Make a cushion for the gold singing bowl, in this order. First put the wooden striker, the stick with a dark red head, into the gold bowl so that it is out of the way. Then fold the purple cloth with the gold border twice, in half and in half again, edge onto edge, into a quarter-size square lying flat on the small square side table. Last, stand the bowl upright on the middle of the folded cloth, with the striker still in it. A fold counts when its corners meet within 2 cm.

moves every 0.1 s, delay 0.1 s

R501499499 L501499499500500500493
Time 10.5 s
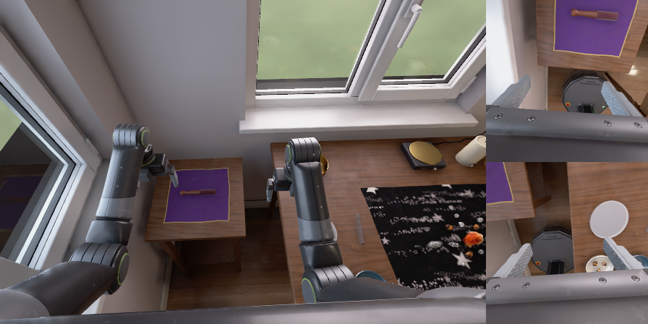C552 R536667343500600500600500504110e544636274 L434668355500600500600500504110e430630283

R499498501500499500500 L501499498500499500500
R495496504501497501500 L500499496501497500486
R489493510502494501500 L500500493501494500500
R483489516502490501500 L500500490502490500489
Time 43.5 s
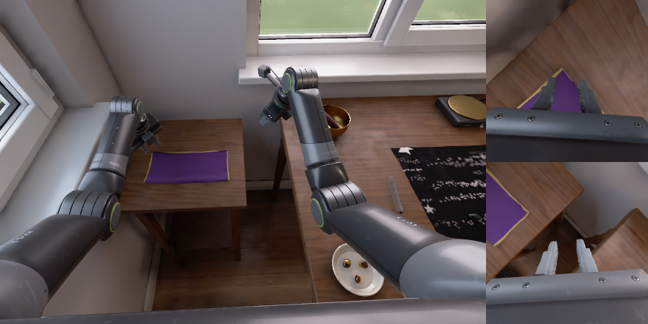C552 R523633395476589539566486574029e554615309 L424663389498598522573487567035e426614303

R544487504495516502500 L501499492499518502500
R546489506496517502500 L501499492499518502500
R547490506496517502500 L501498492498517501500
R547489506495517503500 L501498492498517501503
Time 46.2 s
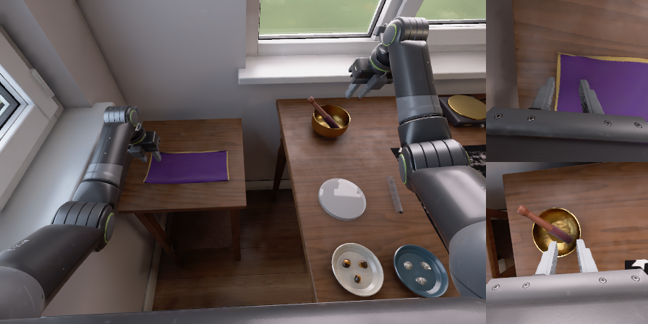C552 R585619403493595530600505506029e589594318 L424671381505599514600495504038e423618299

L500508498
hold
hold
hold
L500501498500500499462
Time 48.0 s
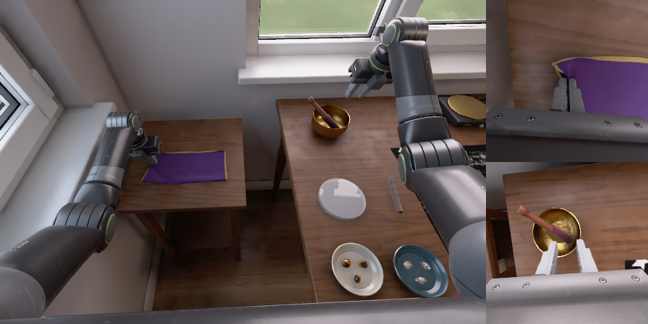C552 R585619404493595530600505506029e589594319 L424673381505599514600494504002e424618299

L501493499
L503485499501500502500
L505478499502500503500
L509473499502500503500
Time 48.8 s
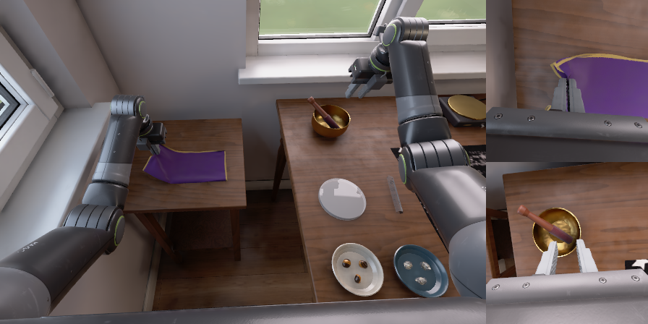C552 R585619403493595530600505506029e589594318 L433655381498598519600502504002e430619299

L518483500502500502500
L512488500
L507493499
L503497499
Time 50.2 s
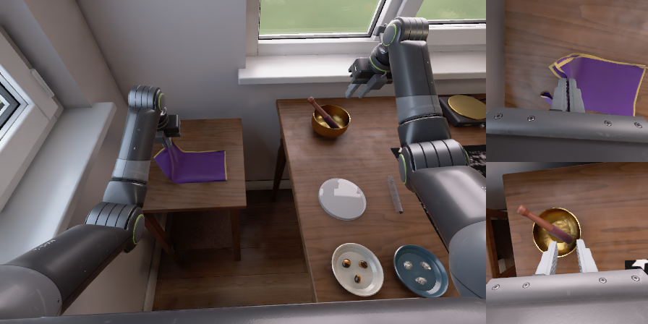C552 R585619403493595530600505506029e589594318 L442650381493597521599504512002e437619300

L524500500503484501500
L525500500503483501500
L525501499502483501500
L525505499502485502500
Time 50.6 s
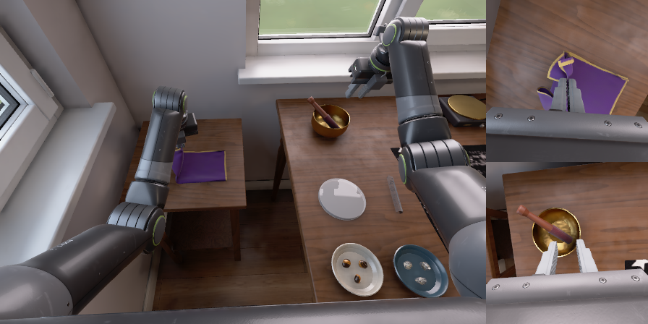C552 R585619403493595530600505506029e589594318 L453650381487597522593504536002e448620300

L526508499502486504500
L527511500501488506500
L527514500501491508500
L525516499500495508500
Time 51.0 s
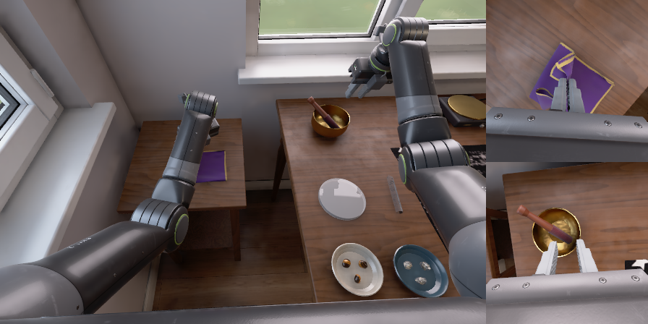C552 R585619403493595530600505506029e589594318 L466656382473594520582512555002e463616300

L523517499499499508500
L519517499497503509500
L515516500496507508500
L511514499495511507500
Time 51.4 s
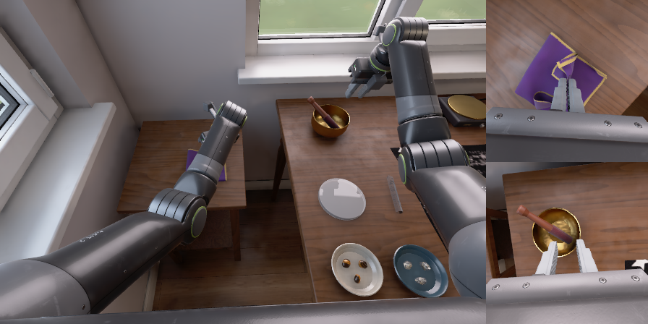C552 R585619403493595530600505506029e589594318 L475662382462591518581523553002e470611302

L508512498494513506500
L506509498494512505500
L503507499495510504500
L502505499497507503500
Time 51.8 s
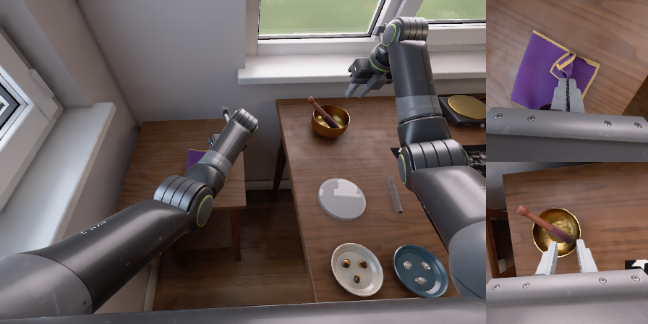C552 R585619403493595530600505506029e589594318 L478668382457589517587535536002e473606305

L501502498498505502538
hold
hold
hold
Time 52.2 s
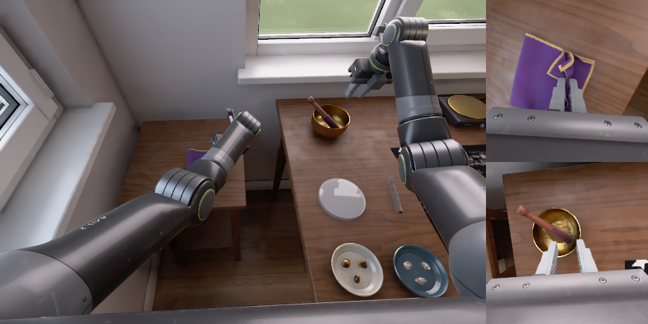C552 R585619403493595530600505506029e589594318 L479669382456588517588538529020e474603307

hold
hold
hold
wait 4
L498499498500501498500
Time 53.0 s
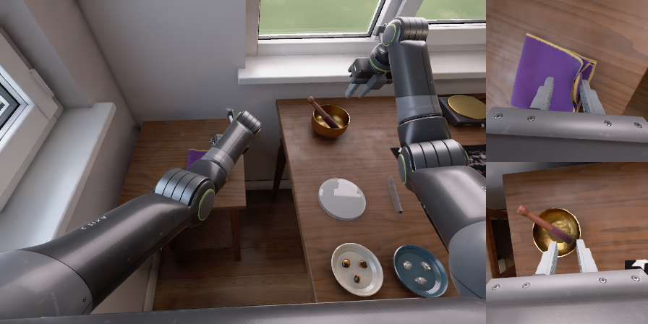C552 R585619403493595530600505506029e589594319 L479669382456588517588538529040e474603307

L498499499500503495500
L498499501500506492500
L498498502500508489500
L498498503501510487500
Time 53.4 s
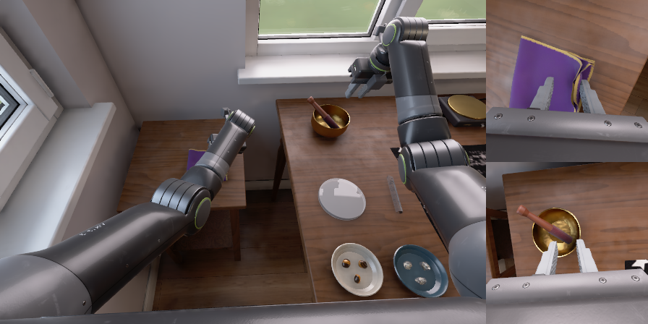C552 R585619403493595530600505506029e589594318 L479669383468593520594528522040e470609304

L498498503501511486500
L498498504501510486500
L500498505501509486500
L503499507502506485500
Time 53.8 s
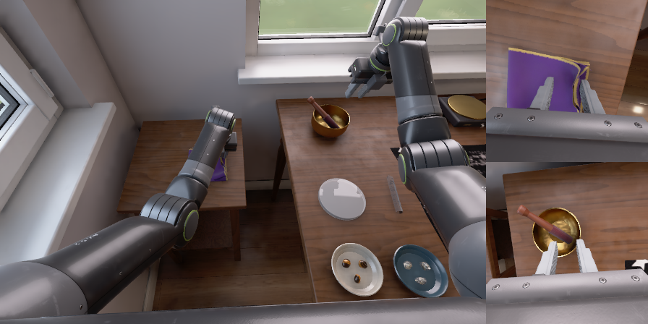C552 R585619403493595530600505506029e589594319 L479669385489596524599509509040e465614301

L507500509504503485500
L510501510504501487500
L512500510504501490500
L515500509504500494500
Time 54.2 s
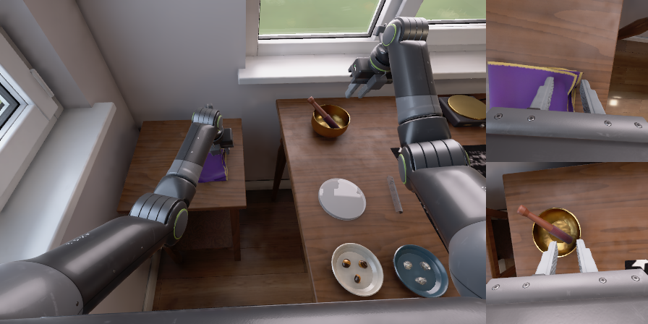C552 R585619403493595530600505506029e589594318 L483669390509595529599489504040e460615302

L516500507503500497500
L515500507502500499500
L511501506
L507501505501500500500
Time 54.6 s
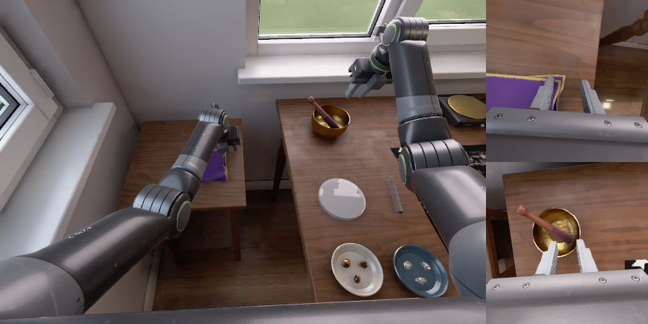C552 R585619403493595530600505506029e589594318 L489670394513594532599485504040e462612305

L503500503
L501497500
L500493499
L500485498
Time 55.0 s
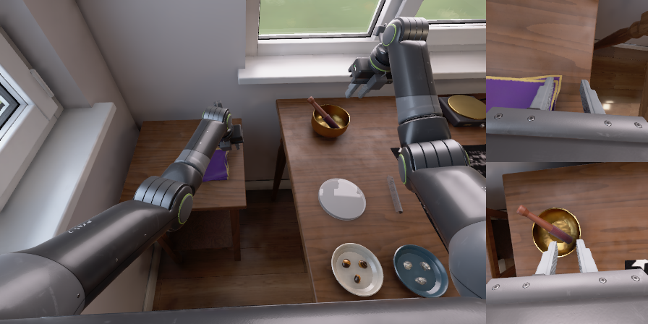C552 R585619403493595530600505506029e589594318 L491670396513593533599485504040e463609307

L499480498
L499482498
L499487498
L499493498
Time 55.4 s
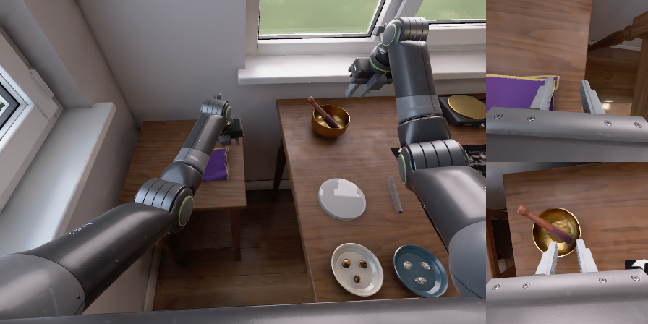C552 R585619403493595530600505506029e589594318 L491662396513593533599485504040e463609306

hold
hold
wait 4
R501502499 L494496497
R502505499 L487493496501500501500
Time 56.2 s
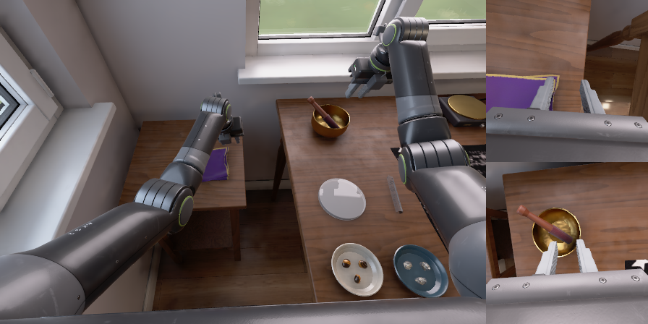C552 R585619403493595530600505506029e589594318 L491662396513593533599485504040e463609306

R505509499 L478489496502500502500
R508513500 L470484495502500504500
R510518501 L461480493503499505500
R511521501 L456478493503500505500
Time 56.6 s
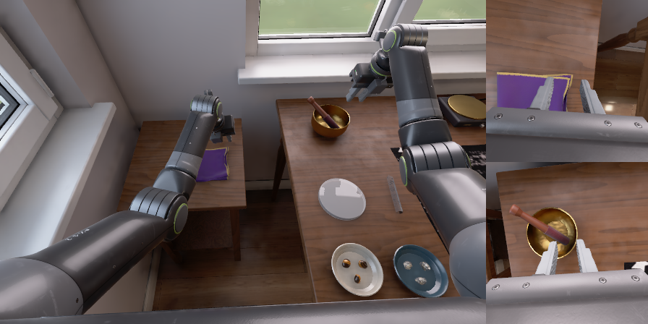C552 R588624404493595530600506506029e590596317 L480656394509593536599489503040e458616302

R510522502 L453477493503500505500
R507521503 L453476493503500506500
R504518504 L453477492503500506500
R502514503 L453476492503500505500
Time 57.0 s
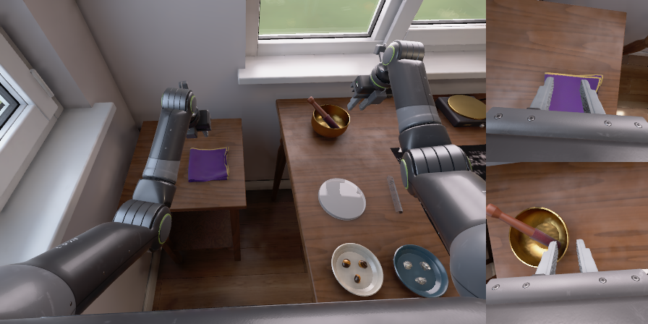C552 R592635406493595530600506506029e590596317 L460646391501591540600497503040e447620300

R501509501 L453477492503499505500
R500505500 L454477493503499506500
L459479494503500505500
R499499499 L466483494502500504500
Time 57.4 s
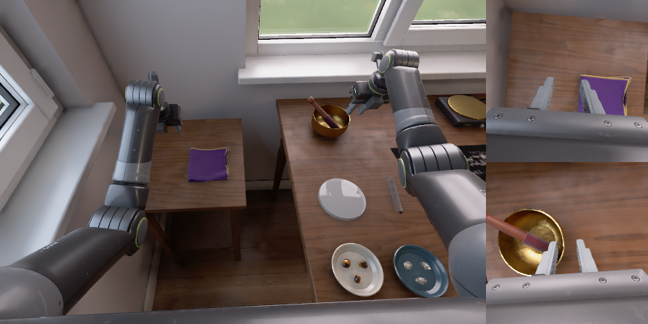C552 R593639407493595530600505506029e589596317 L442638388495590544600504504040e437621299

L476488496502500503500
L485492497501500502500
L493496498
hold
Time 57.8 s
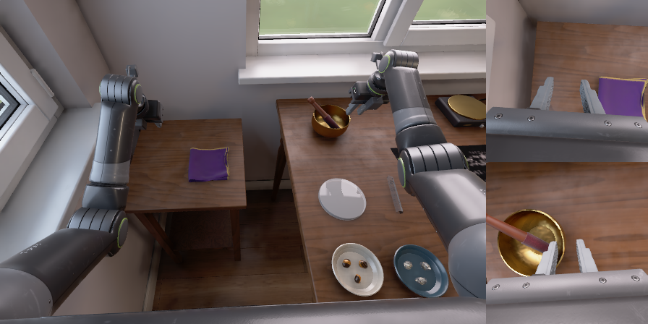C552 R593639407493595530600505506029e589596318 L431632387491588546600509504040e428620298

hold
L500499499
hold
R499498498
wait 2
R499501499
R498505500
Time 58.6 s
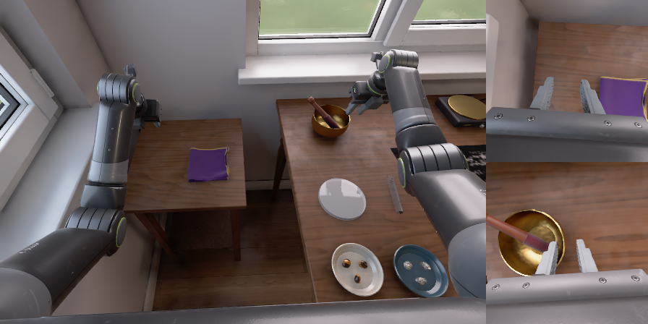C552 R593639407493595530600505506029e589596318 L431632387490588546600509504040e429620298

R497510501
R497514501
R497515501
R496515502
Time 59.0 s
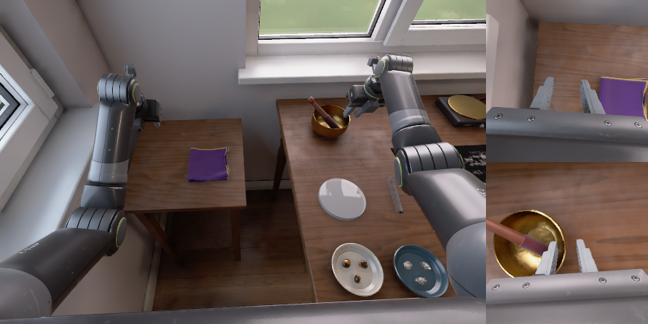C552 R592643408493595530600506506029e587596318 L431632387490588546600509504040e429620298

R497511501
R498506499
R499502498
hold
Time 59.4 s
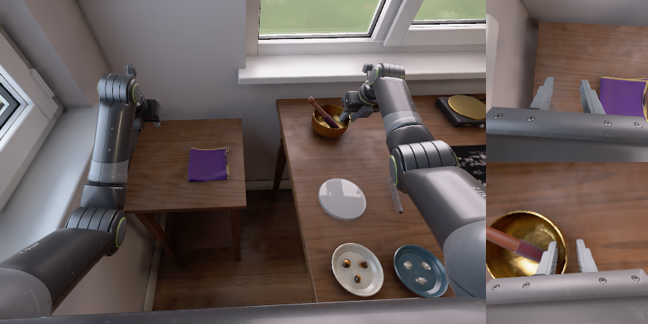C552 R591649409493595530600505506029e585596319 L431632387491588546600509504040e429620298

hold
R499498498500500500472
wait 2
R500499498
hold
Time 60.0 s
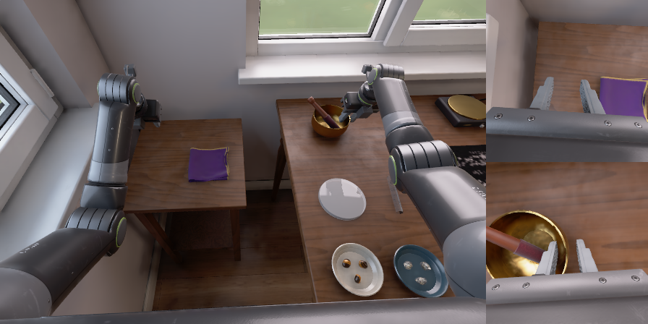C552 R591649409493595530600505506026e585596319 L431632387491588546600509504040e429620298

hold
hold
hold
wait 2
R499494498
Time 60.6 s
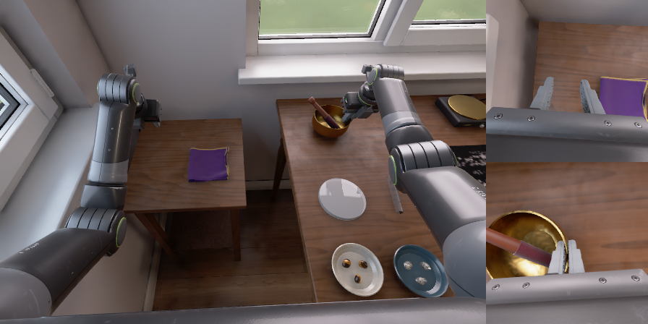C552 R591649409494595530600505506005e585596319 L431632387490588546600509504040e429620298

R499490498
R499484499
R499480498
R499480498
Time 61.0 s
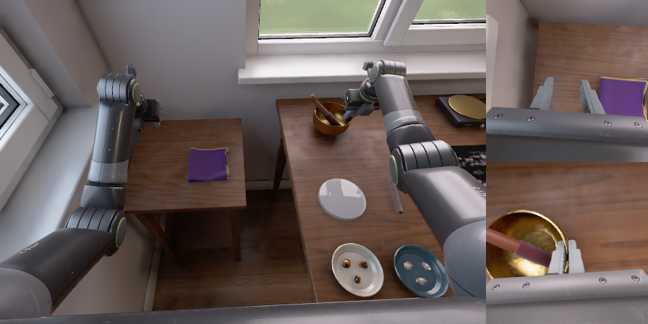C552 R591646409494595530600505506006e585596319 L431632387490588546600509504040e428620298

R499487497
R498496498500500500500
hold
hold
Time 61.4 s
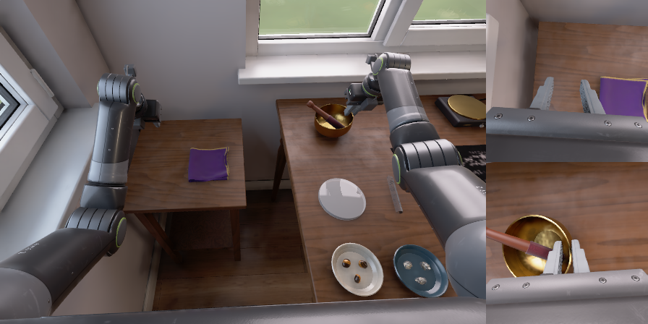C552 R591642409494595531600505506015e586595319 L431632387490588546600509504040e428620298

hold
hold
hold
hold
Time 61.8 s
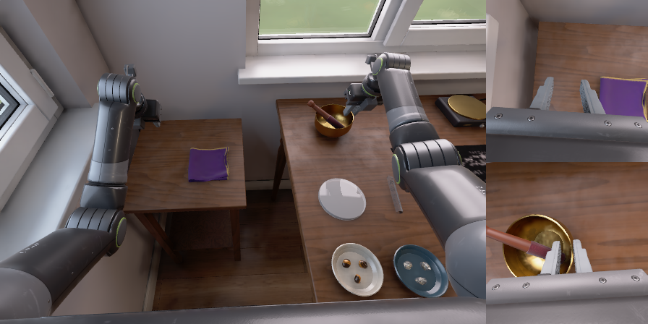C552 R591642409494595531600505506019e586595319 L431632387490588546600509504040e428620298

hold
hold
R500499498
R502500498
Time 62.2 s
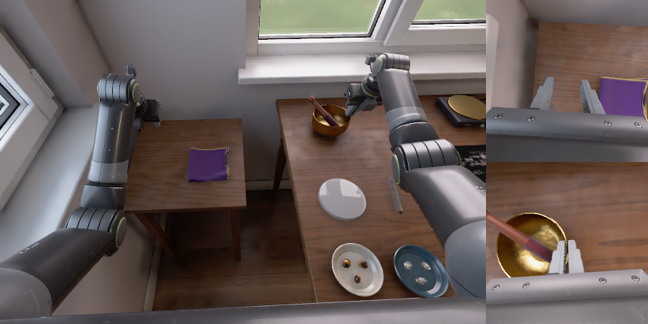C552 R591642409494595530600505506004e586595319 L431632387490588546600509504040e429620298

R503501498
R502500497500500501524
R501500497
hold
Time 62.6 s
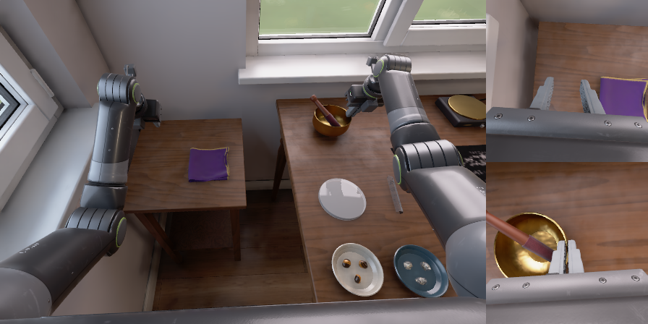C552 R592643409493595531600505506009e587595319 L431632387491588546600509504040e429620298

hold
hold
hold
hold
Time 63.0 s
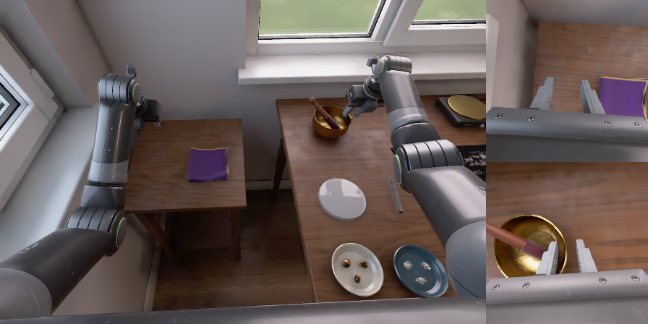C552 R592643409493595531600505506028e587595319 L431632387491588546600509504040e429620298

R500501498
R500504498
R499508498
R499511497
R500510497
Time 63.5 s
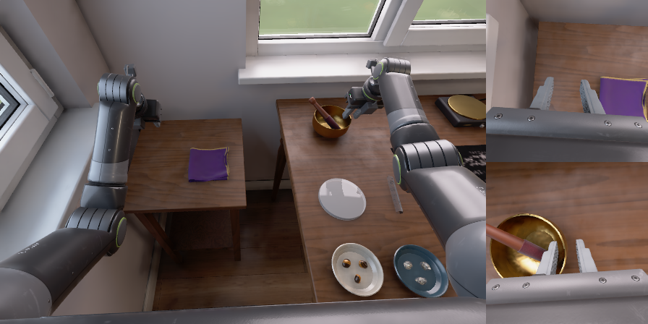C552 R592645409493595531600505506028e587595319 L431632387491588546600509504040e429620298

R500506498
R499502498
hold
hold
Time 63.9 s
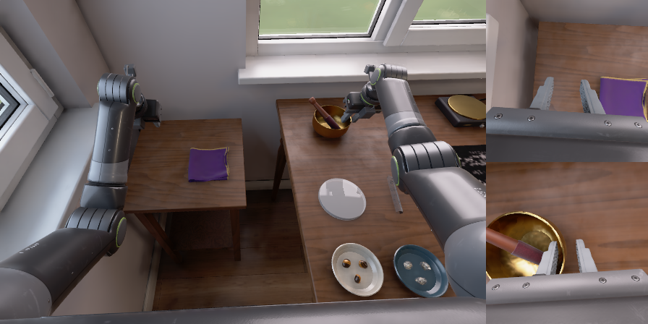C552 R593649409493595530600506506028e586596319 L431632387490588546600509504040e429620298

R500498498500500499472
hold
hold
hold
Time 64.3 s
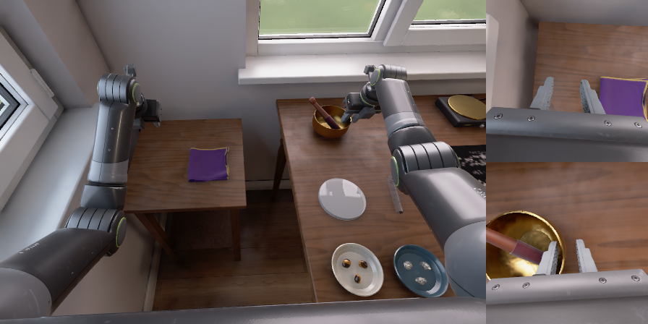C552 R593649409494595530600505506028e586596319 L431632387490588546600509504040e429620298

hold
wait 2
R499498498
hold
hold
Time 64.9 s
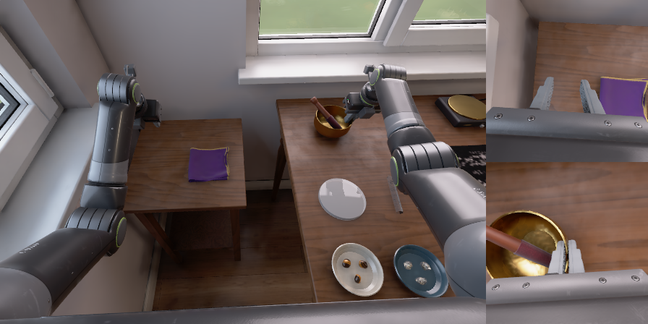C552 R593649409494595530600504506005e586596319 L431632387490588546600509504040e429620298

R499495498
R499491498
R499484498
R499479498
R499480498
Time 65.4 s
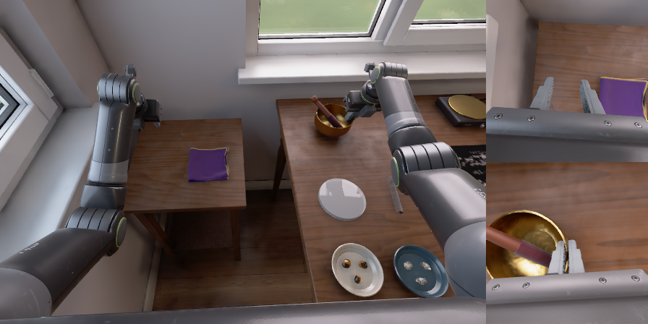C552 R593647408495595530600504506005e586596318 L431632387490588546600509504040e428620298

R499486498
R499492498
R499496498
hold
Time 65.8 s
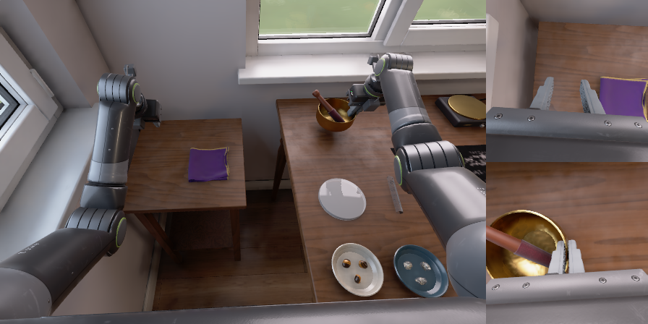C552 R593642408494595530600504506005e587595318 L431632387490588546600509504040e428620298

R499496498501500502500
hold
R499497498
R498497498
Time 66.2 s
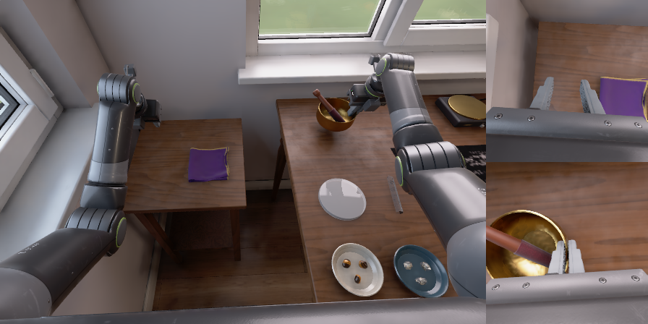C552 R593642408494595531600505506005e588596318 L431632387490588546600509504040e428620298

R495497498
R492497497500499501500
R486497495500498501500
R480497494500497501500
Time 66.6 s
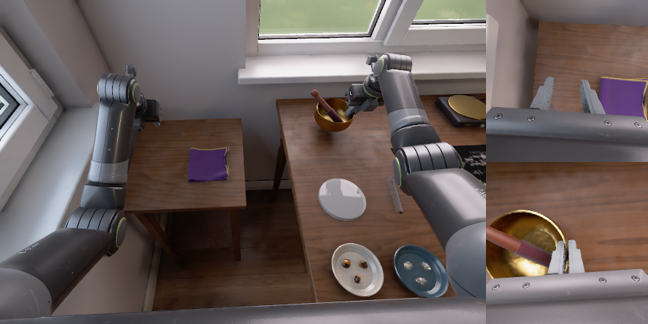C552 R591642408493595531600505507005e587596318 L431632387490588546600509504040e428620298

R473497493500496501500
R468497492500495501500
R463497492500494501500
R460497491500493501500
